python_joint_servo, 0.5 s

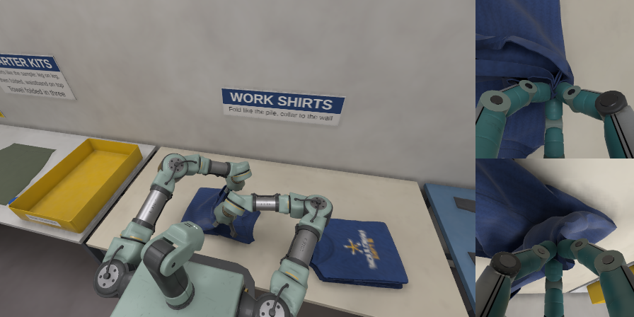R joints 91 21 -92 121 -131 77 164, 431 62 135, 22 43 -88, -18 90 40, 3, tips 0 -6 148, 9 6 148, -10 5 147. L joints 109 0 -126 75 -113 87 76, 626 60 134, 35 32 -88, 78 42 46, 3, tips 0 8 146, 9 -7 145, -7 -5 148. Torso joints 328. Base. Camera -145 -215 1045, 72 22 -66, 25 -97 -4
right.servo_j([1.580, 0.361, -1.607, 2.107, -2.288, 1.352, 2.870])
right.gripper.move(0.003)
right.move_thumb(0.000, -0.006, 0.148)
right.move_index(0.009, 0.006, 0.148)
right.move_middle(-0.010, 0.005, 0.147)
left.servo_j([1.906, 0.006, -2.197, 1.304, -1.974, 1.512, 1.331])
left.gripper.move(0.003)
left.move_thumb(0.000, 0.008, 0.146)
left.move_index(0.009, -0.007, 0.145)
left.move_middle(-0.007, -0.005, 0.148)
torso.move(0.328)
base.move(0.000, 0.000, 0.000)

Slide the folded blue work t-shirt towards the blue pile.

right.servo_j([1.433, 0.589, -1.615, 2.191, -2.316, 1.190, 2.784])
right.gripper.move(0.014)
right.move_thumb(0.000, 0.014, 0.135)
right.move_index(-0.014, -0.009, 0.131)
right.move_middle(0.012, -0.007, 0.132)
left.servo_j([1.770, -0.211, -2.220, 1.034, -2.010, 1.626, 1.256])
left.gripper.move(0.007)
left.move_thumb(0.000, -0.008, 0.137)
left.move_index(-0.008, 0.005, 0.133)
left.move_middle(0.015, 0.009, 0.131)
